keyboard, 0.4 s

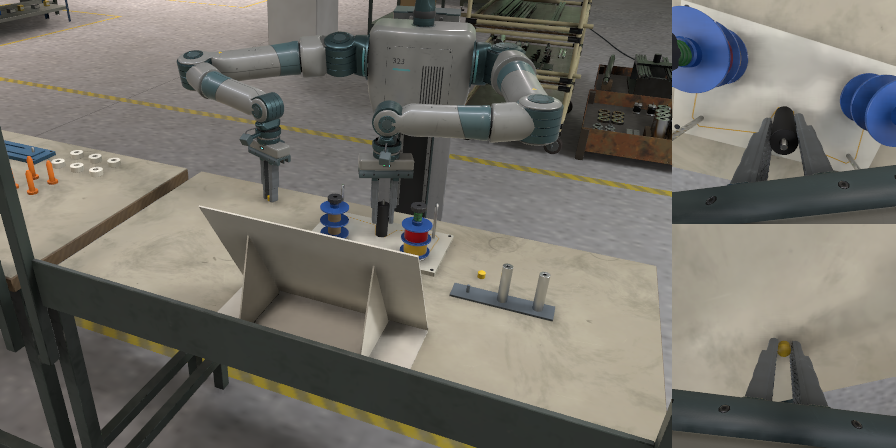R -170 772 1556, 0 100 0, -70 0 72, 17. L 131 726 1350, 0 100 0, -100 0 -2, 29. Base. Camera 787, 1 48 88, 100 -2 0

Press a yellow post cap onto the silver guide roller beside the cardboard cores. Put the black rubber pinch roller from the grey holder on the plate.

R> x7 L> d1 r31 q2 z17
